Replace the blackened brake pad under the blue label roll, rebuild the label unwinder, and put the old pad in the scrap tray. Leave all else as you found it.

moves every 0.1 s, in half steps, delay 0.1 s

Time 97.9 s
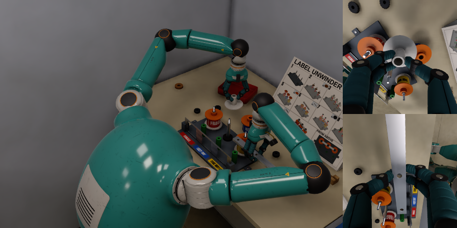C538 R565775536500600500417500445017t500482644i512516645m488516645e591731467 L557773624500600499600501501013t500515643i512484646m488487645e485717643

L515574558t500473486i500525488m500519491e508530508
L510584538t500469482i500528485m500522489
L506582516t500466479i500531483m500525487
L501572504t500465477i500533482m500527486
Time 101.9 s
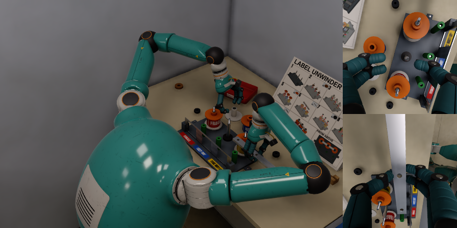C538 R565775536500600500417500445017t500482644i512516645m488516645e591731467 L551770600533591476427509432048t500534633i512469630m488469630e468722651

L494534478495534496500
L496540484498512499500m500499500
L498528493500502500500
hold
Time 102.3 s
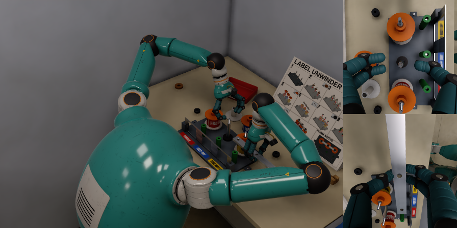C538 R565775536500600500417500445017t500482644i512516645m488516645e591731467 L550777595529590467414509450048t500533630i512468630m488469630e469727652

hold
hold
L499530504
L496562505
L497588503e502528507
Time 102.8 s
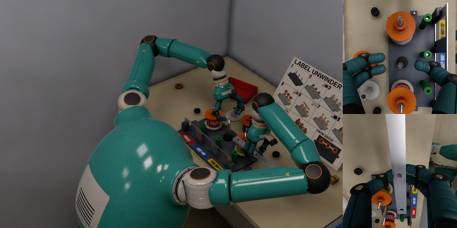C538 R565775536500600500417500445017t500482644i512516645m488516645e591731467 L550779595529590467414510449048t500533630i512468630m488468630e469729653

L500600500e507530504
L499592498
L496576499
L500550500
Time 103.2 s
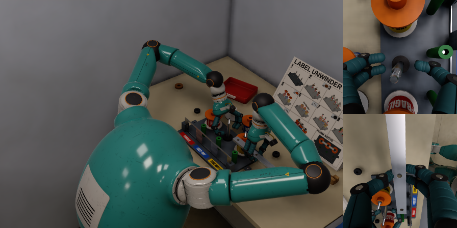C538 R565776536500600500417500445017t500482644i512516645m488516645e591732467 L550800596529590467414509449048t500533630i512468630m488468630e471736654

L500536500t500496500i500504500m500504500
L500518500t500488500i500512500m500512500
Li500512500m500512500
Lt500488500i500512500m500512500
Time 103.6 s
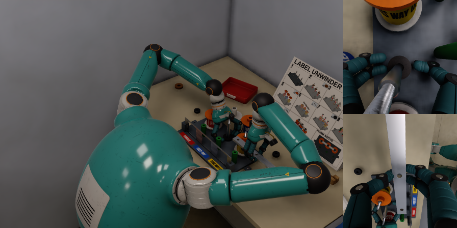C538 R565775536500600500417500445017t500482644i512516645m488516645e591731467 L550807596530590467414510449040t500529630i512472631m488472630e472739654

Lt500501498i500498499m500501499
Lt500498497i500497499m500503498
Lt500496496i500499499m500506497
Lt500494497i500502499
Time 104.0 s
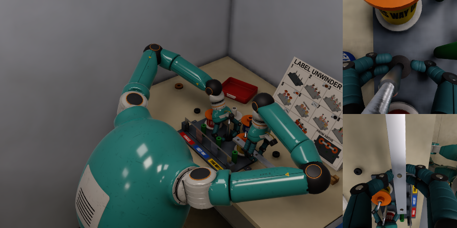C538 R565775536500600500417500445017t500482644i512516645m488516645e591731467 L550807596530590468414510449034t500527630i512478630m488473630e472739654

Lt500493498i500504499m500508499
L500500500m500509498
Rt500534480i500471486m500471485 L501490502
L503476503i500502500
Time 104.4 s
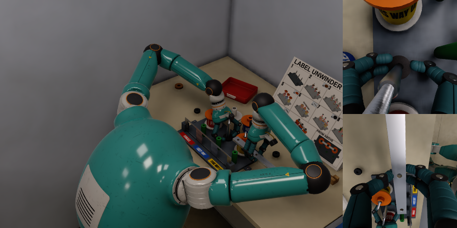C538 R565775536500600500417500445017t500482644i512516645m488516645e591731467 L550807596530590468414510449031t500525629i512481629m488473630e472739654

L502460501t500495498i500499500m500508498
L502448501t500497499i500498501m500506499
L502442501
L502444501
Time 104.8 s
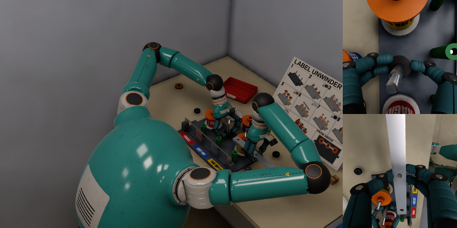C538 R565775536500600500417500445017t500482644i512516646m488516645e591731467 L550800596529590467414510449031t500526630i512481629m488473631e471736654

L502444501t500495498m500506498e495474495
L502442501i500501500m500507498e498470493
L502432501t500493497i500502499
L501424504m500507498
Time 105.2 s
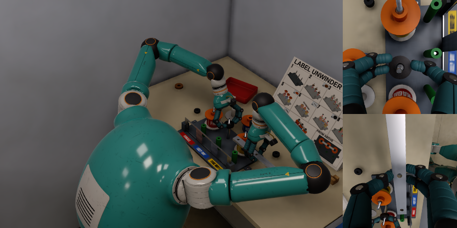C538 R565775536500600500417500445017t500482644i512516646m488516645e591731467 L551787596529590467414510449032t500526630i512480630m488475631e469731653

L499424510m500506498
L497432520500498500500t500496498i500498500m500505498
L492456535500492500500t500497498i500498501m500504499
L488480553500484500500
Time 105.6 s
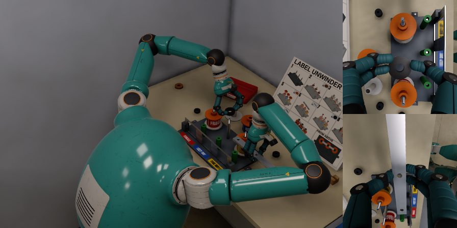C538 R565775536500600500417500445017t500482644i512516646m488516645e591731467 L550771598530590467415510449030t500526630i512481629m488475631e467726652

L481506576500480500500
L477522591500478500500e436502505
L475528597502476501500
L475528597502474501500
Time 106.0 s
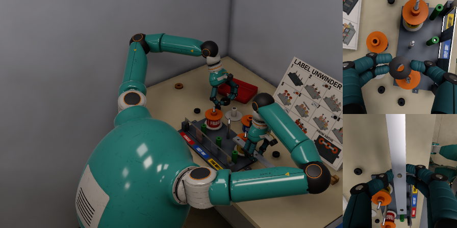C538 R565775536500600500417500445017t500482644i512516646m488516645e591731467 L547771614534590471422510438032t500526630i512480630m488474631e456726654

L477530599500476500500
L477530597500476500500
L477528599502476501500
L477528599502476501500
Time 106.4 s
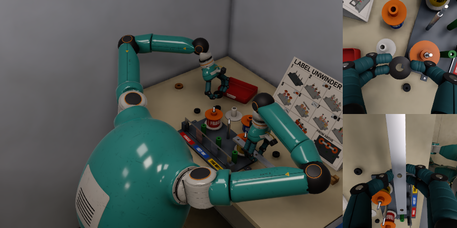C538 R565775536500600500417500445017t500482644i512516646m488516645e591731467 L542777635539590478435510424032t500526630i512480630m488474631e445728654

L475530597502476501500
L476532593502476501500
L480540580500478500500
L485554562500482500500
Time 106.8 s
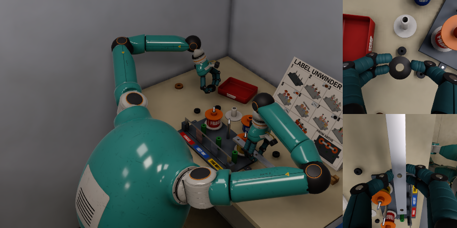C538 R565775536500600500417500445017t500482644i512516646m488516645e591731467 L536783656542590486450510414032t500526630i512480630m488474631e439730654

L491572539502490501500
L495586519
L498582508e509514505
L498570501e513508504
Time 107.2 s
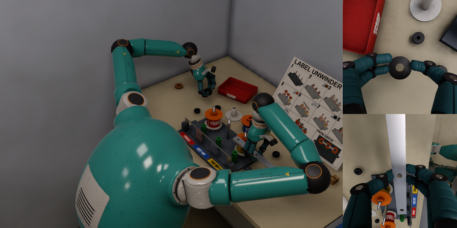C538 R565775536500600500417500445017t500482644i512516646m488516645e591731467 L534798666542590490457510410032t500526630i512480630m488474631e438733654

L501548498e512506503
L499532498t500497499m500504499e501510502
L500514500t500499500m500501500e498508501
Lt500501501i500499500m500499500e502502501
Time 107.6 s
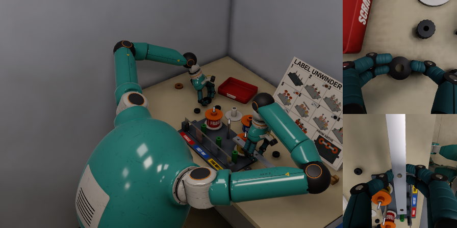C538 R565775536500600500417500445017t500482644i512516646m488516645e591731467 L534809666543590490457510410032t500526629i512480630m488474631e440735655

Lt500503500i500498500m500499500
Lt500504500i500496500m500497500
Lt500505500i500495500m500496500
Lt500507500i500491500m500492503
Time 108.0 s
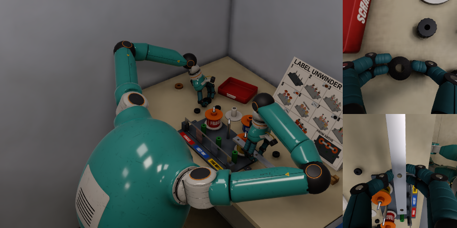C538 R565775536500600500417500445017t500482644i512516646m488516645e591731467 L534810667542590490457511410036t500528629i512478630m488473630e441735655

L498504499498500499500t500507501i500492501m500491504
Lt500506501m500492504
L500504500m500492504
L500502500
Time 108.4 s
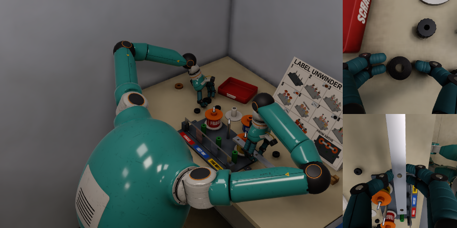C538 R565775536500600500417500445017t500482644i512516646m488516645e591731467 L534810666543590490458511410049t500535630i512469631m488468632e440735655

L500482500t500501500
L499456502t500498500m500494503
L496434507t500497500m500502499
L486432513500498500500t500498502i500498502m500504498
